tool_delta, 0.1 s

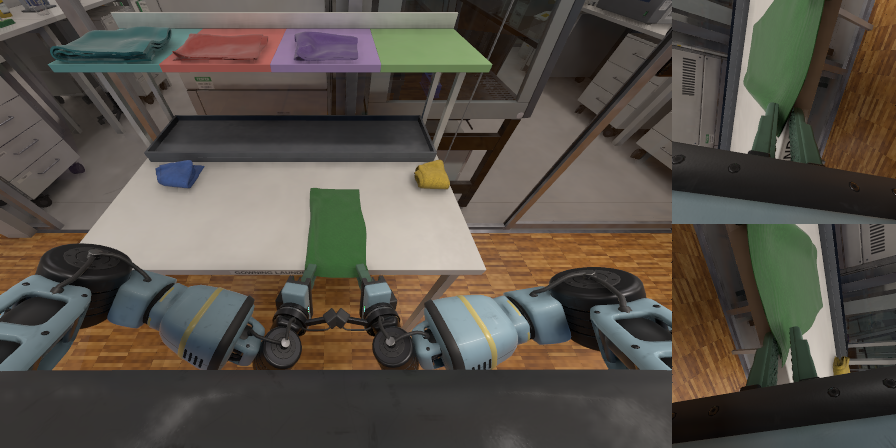R 60 535 274, -21 34 92, 0 -94 34, 14. L -59 535 274, 21 33 92, 0 94 -34, 14. Base. Head 0 52. Camera 1345, 0 78 62, 100 0 0

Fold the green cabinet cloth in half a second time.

R499498499500500500496 L500502499500500500496 B500500500 E500500
